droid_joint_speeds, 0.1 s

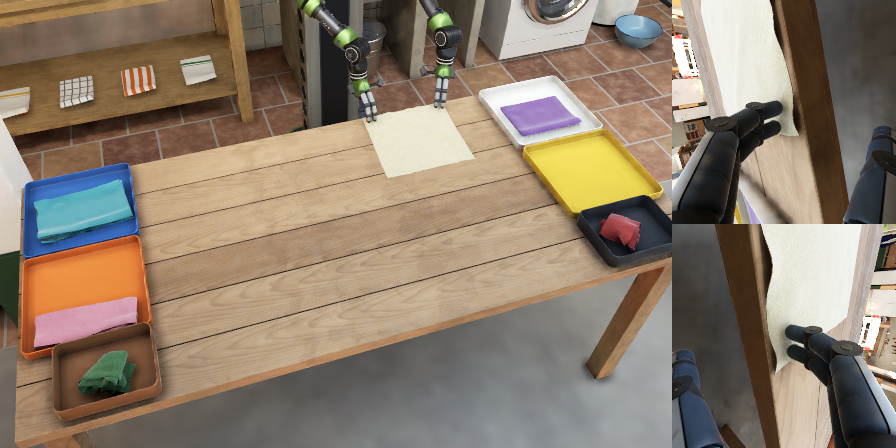R joints -35 -2 62 -9 -50 37, 465 -40 5, 79 3 -61, 61 3 79, 90, tips 0 -97 132, 12 10 147, -12 10 147. L joints 13 -6 67 10 -52 -47, 471 223 6, 70 -37 -61, -54 29 -79, 90, tips 0 97 133, 12 -10 147, -12 -10 146. Torso joints 835. Base. Camera 2092 -697 1393, -64 21 -74, 31 95 0

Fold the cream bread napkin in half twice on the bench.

[-0.07, -0.08, 0.10, -0.01, -0.03, 0.07, 0.29, 0.000, 0.000, 0.000, 0.000, 0.000, 0.000, 0.000, 0.000, 0.000, 0.01, -0.06, 0.05, 0.00, 0.01, -0.02, 0.29, 0.000, 0.000, 0.000, 0.000, 0.000, 0.000, 0.000, 0.000, 0.000, 0.000, 0.000, 0.000, 0.00]
